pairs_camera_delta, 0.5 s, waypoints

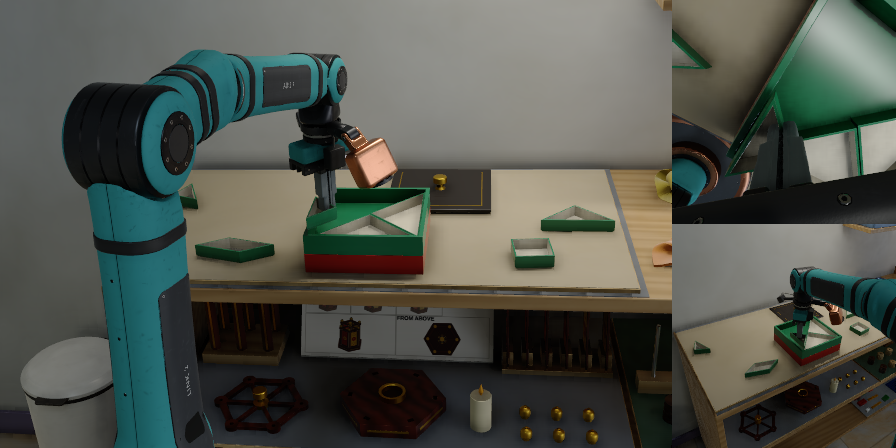R -16 -38 1559, 7 90 44, 81 -31 51, 2. Camera 1556, -6 -90 -43

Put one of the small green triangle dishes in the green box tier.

position x=+2 y=+1 z=+2 grip=-2
